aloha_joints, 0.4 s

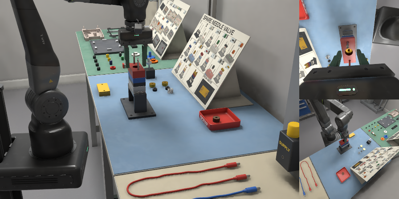R joints -30 2 98 0 80 -72, 363 98 176, -1 0 -100, -98 -20 1, 49. Torso joints 380. Base. Camera 363 -1150 598, 3 91 -41, 100 -4 -1
[-0.516, 0.042, 1.706, 0.003, 1.402, -1.258, 0.44, 0.380, 0.000, 0.000, 0.000]

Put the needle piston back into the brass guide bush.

[-0.567, 0.035, 1.538, 0.003, 1.575, -1.206, 0.32, 0.380, 0.000, 0.000, 0.000]
